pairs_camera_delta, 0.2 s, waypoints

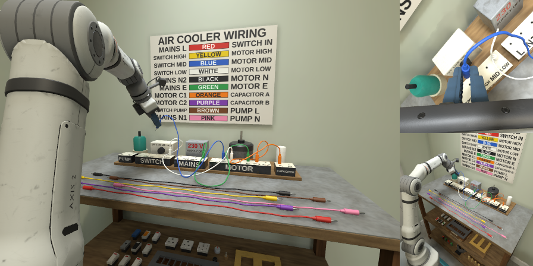R -169 -40 784, 25 69 68, 57 47 -68, 10. Camera 248, 0 -99 -14

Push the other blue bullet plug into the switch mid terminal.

position x=+5 y=+0 z=+5 rotation rx=-2.3 ry=+2.3 rz=-9.4 grip=-10
